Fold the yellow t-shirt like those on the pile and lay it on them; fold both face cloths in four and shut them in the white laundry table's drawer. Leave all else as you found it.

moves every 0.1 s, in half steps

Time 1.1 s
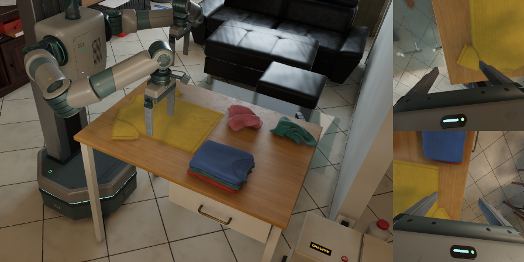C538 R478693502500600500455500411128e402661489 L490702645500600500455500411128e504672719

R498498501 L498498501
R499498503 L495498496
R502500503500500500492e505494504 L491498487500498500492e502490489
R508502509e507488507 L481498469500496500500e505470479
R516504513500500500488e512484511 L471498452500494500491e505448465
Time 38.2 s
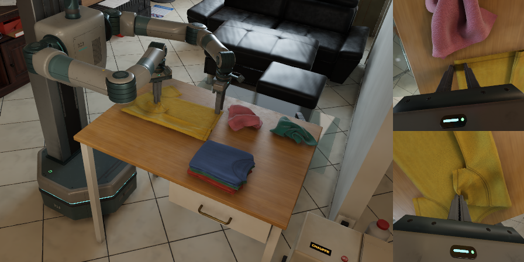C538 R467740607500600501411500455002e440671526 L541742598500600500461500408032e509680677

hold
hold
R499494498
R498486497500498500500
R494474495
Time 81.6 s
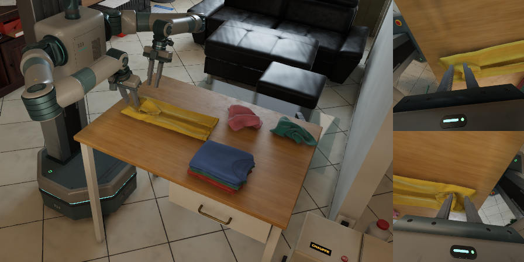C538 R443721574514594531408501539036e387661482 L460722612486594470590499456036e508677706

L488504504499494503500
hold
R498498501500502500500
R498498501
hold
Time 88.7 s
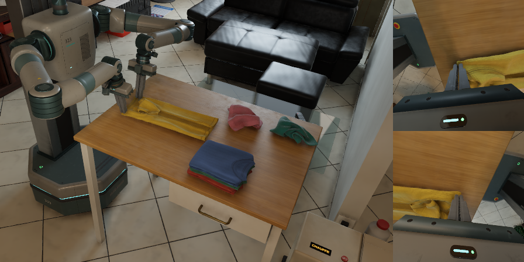C538 R431740584511597523409500542002e385669494 L444740614489597479591501458004e494687701

R505502497 L503504498500500500495
hold
L500504500
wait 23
R500500500 L502500499
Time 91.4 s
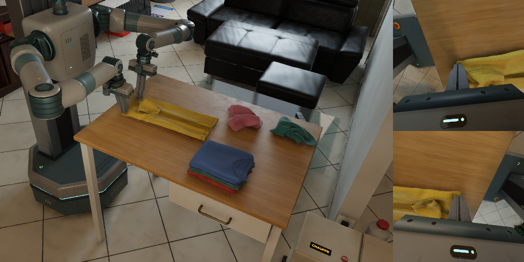C538 R431740584510597523409500542002e385669494 L444740614489597479591501458002e494687701

R500498500 L503498501
R500492500 L503492501
R500486500 L503484501
R503476501 L504476499
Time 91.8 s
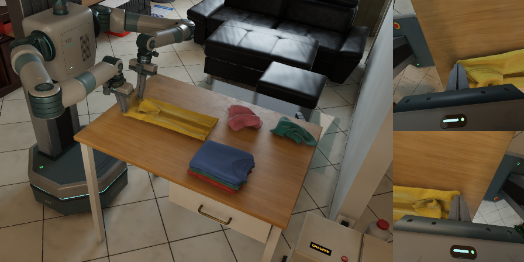C538 R432739584511597523409500542002e385669494 L445739614489597479591501458002e494686701

R506468498 L506470498
R509462499 L508464497
R512458496 L511458495e503464501
R515450494e498466504 L516450491e503462498
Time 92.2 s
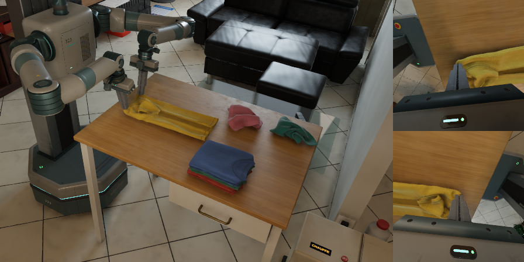C538 R433733583511597523409500542002e385666495 L447734613489597479591501458002e494682701

R519446492 L524446489
R524442489 L528440488
R529440485 L533440487
R535438483 L537440487499498498500
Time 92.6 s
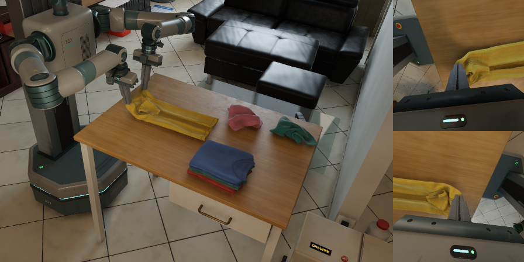C538 R437724581511597523409500542002e384660495 L451725611489597479591501458002e494676701

R538438481 L540440484
R545440481499500498500 L545440481
R550440480 L549442476
R554444480 L555444474
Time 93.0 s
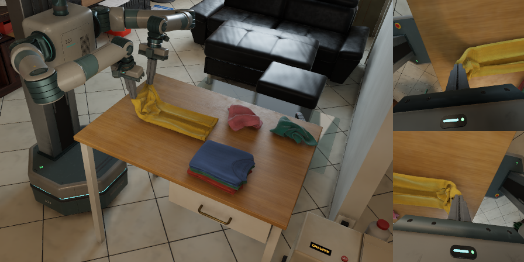C538 R445715578511597523409500542002e385656496 L459715608490597478591500458002e494671700

R558446475 L559448474
R561450472e519480516 L563450476
R567452471e524480520 L565454475
R569456469e528484522 L567456473
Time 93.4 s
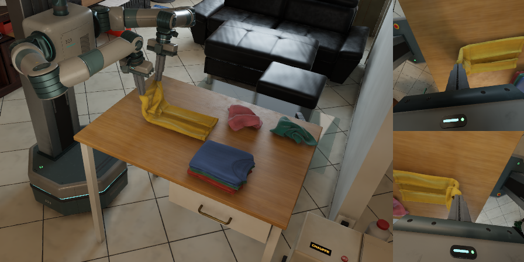C538 R455707574511597523409500542002e388653499 L469708604489597478591501458002e494667698

R572460470e530490523 L570460471
R570466468499498498500e530492523 L572464470
R566474469 L570472471
R547484477 L551482479
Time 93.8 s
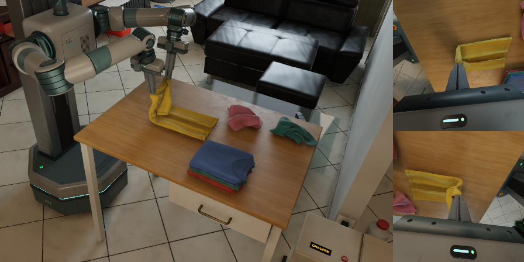C538 R466702569510597523409500541002e392651502 L480703599489597478591501458002e494665694

R527492486 L528490488
hold
hold
hold
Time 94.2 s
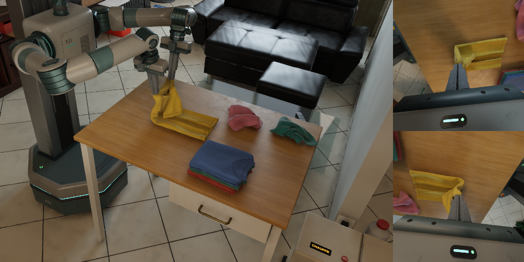C538 R468702568511597522409501541002e393651503 L483702598490597478591500458002e493664693

hold
hold
hold
L499498498
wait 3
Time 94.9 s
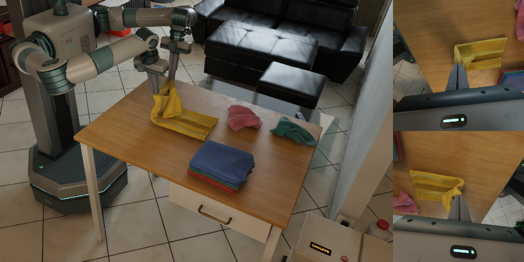C538 R468702568511597522409501541002e393651503 L483702597490597478591500459002e493664693

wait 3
R506496498501500502500 L506500498501500502500
R517496493502500503500 L515500494503500505500
R533496484503502508500 L530498487506500508500
R546496478505502511500 L541496479505500511500
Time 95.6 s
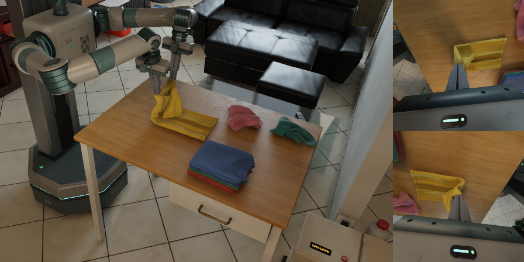C538 R471701567509597523409499541002e395651504 L485702597488597479591503459002e493664691

R555496474506502513500 L551496475506502513500
R557496473506502513500 L558498475507502514500
R559500474506500513500 L559500476507502514500
R559506474506500515500 L559504476509500516500
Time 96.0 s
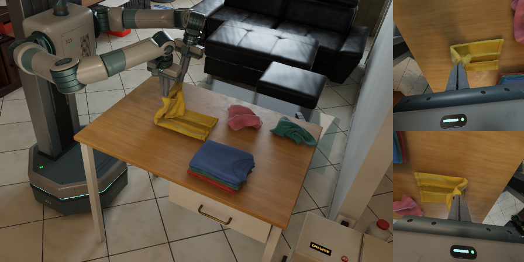C538 R480701562502596527410490542002e402652510 L494702593479596483590512458002e493664683

R559512476507500517500 L556510476509500516500
R556516479507500517500 L552516476509500516500
R544516482506500513500 L544516479508500512500e486494434
R533514484504500509500 L533512484506500508500e487488446
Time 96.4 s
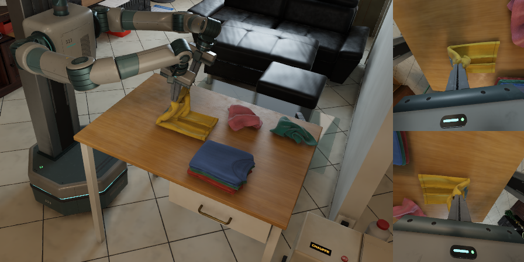C538 R489703558493595532411480541002e412655519 L503704588470595488588523459002e491665673

L520506491
R508502497
hold
R500498500500500500500
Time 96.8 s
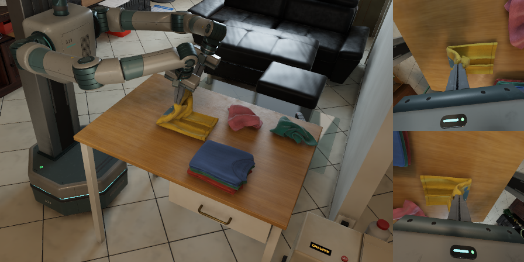C538 R492705557491594532412478541002e415656522 L506705587468594489588525459002e490663669

hold
hold
hold
R497498502 L497498502501500502500
hold
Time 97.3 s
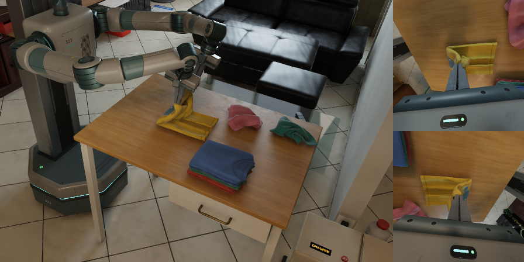C538 R492705557491594532412477541002e415656522 L506705587468594489588525459002e490663669

hold
R495498503 L497498502 B501500500
R492498503 L492498503 B502500500
R489498505 L489498505 B504500500
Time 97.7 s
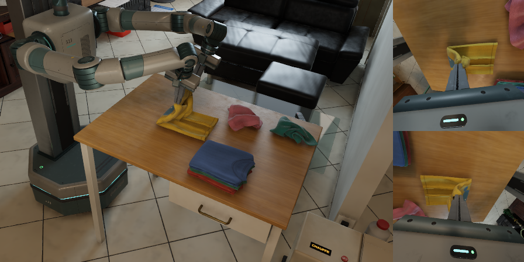C538 R492705557491594532412477541002e415656522 L506705587468594490588525459002e490663669

R487498506 L487498506 B506500500
R484498509 L484498509 B507500500
R481498508501500502500 L482498510 B508500500
R476498511 L476498511 B509500500
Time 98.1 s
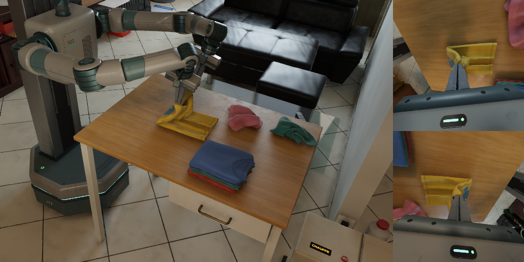C538 R492705557491594532412477541002e416656519 L506705587468594490588525459002e493663670

R474498511 L475496513 B510500500
R471500515 L471498515 B511500500
R470498516 L470498516 B513500500
R468498517 L468498517 B514500500
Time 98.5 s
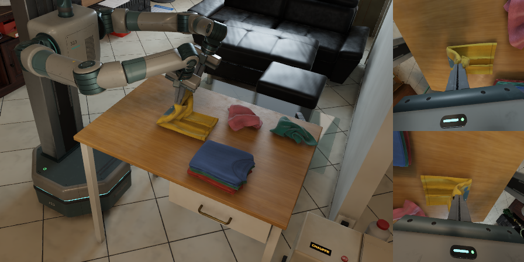C538 R492705557491594532412477541002e418656514 L506705587468594490588525459002e498664671

R465498517 L465498517 B515500500
R464498518e480494482 L464498518 B515500500
R459496518e479494480 L460498520 B516500500
R460498520 L459498521 B516500500
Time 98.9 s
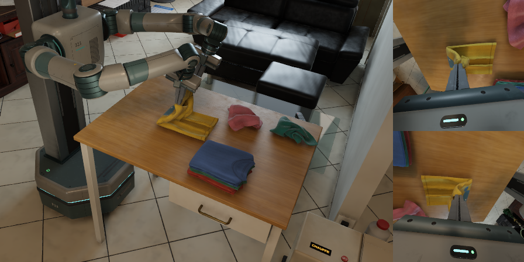C538 R493705557491594533412477541002e420656507 L506705587468594490588525459002e505665673

R459498521 L460498523 B517500500
R459498521 L459498521 B518500500
R457498522 L459498521 B518500500
R457498522 L457498522 B518500500
